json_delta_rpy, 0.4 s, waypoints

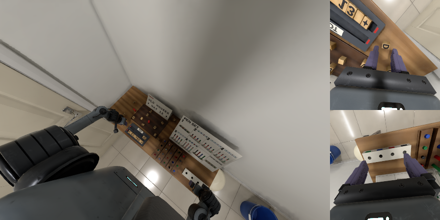R 159 -259 139, 0 0 -100, 0 100 0, 94. L 176 454 55, 0 0 -100, -48 87 0, 34. Base. Head 37 69. Camera 205 34 970, 29 22 -93, 60 -80 0

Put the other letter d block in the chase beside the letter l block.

{"right": {"position": {"x": 0.0, "y": 0.0, "z": 0.1}}, "left": {"position": {"x": -0.4, "y": 2.4, "z": -0.8}, "rotation": {"roll": 0.0, "pitch": 0.0, "yaw": -0.6}}, "base": {"forward": -0.1, "left": -0.1, "turn_left": 0.0}, "head": {"pan": -0.1, "tilt": 0.0}}
